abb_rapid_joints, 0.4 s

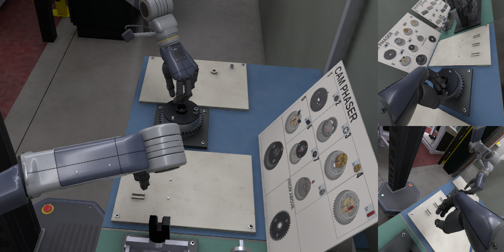R joints 67 68 -92 90 105 -87 -89, 388 -237 114, 1 0 -100, -34 94 0, 10, tips 15 35 125, 23 59 125, 6 60 125, -10 40 66, -21 39 60. L joints 59 53 -100 107 51 -55 2, 430 87 76, 0 -1 -100, -65 76 -1, 14, tips 15 -32 125, 24 -61 125, 6 -61 125, -10 -40 66, -21 -39 59. Torso joints 706. Base. Camera 487 -793 802, -1 73 -69, 100 6 4
T_ROB_R: MoveAbsJ [67.5,67.5,-91.6,89.9,104.6,-86.6,-88.6], vmax, fine, tool0;
T_ROB_R: g_MoveTo 9.9;
T_ROB_R: Set_thumb [14.8,34.6,124.7];
T_ROB_R: Set_index [23.4,59.3,125.4];
T_ROB_R: Set_middle [6.3,59.8,125.5];
T_ROB_R: Set_ring [-9.5,40.1,65.8];
T_ROB_R: Set_little [-21.0,38.8,59.8];
T_ROB_L: MoveAbsJ [58.9,53.0,-100.3,107.1,50.9,-54.9,1.9], vmax, fine, tool0;
T_ROB_L: g_MoveTo 13.8;
T_ROB_L: Set_thumb [14.9,-32.4,124.6];
T_ROB_L: Set_index [23.7,-61.3,125.0];
T_ROB_L: Set_middle [6.1,-61.2,125.2];
T_ROB_L: Set_ring [-9.9,-40.3,65.8];
T_ROB_L: Set_little [-21.3,-39.3,59.3];
Set_torso [705.8];
Set_base [0.0,0.0,0.0];

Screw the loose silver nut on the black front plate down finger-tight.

T_ROB_R: MoveAbsJ [67.4,67.5,-91.5,89.8,104.6,-86.6,-88.7], vmax, fine, tool0;
T_ROB_R: g_MoveTo 10.5;
T_ROB_R: Set_thumb [15.0,35.3,124.7];
T_ROB_R: Set_middle [6.4,59.7,125.5];
T_ROB_R: Set_ring [-9.6,40.2,65.3];
T_ROB_R: Set_little [-20.8,38.7,59.9];
T_ROB_L: MoveAbsJ [50.5,31.4,-95.0,112.7,3.2,-83.6,52.2], vmax, fine, tool0;
T_ROB_L: g_MoveTo 13.6;
T_ROB_L: Set_thumb [14.8,-32.6,124.6];
T_ROB_L: Set_index [23.7,-61.4,125.0];
T_ROB_L: Set_middle [5.8,-60.8,125.8];
T_ROB_L: Set_little [-21.1,-39.5,59.4];
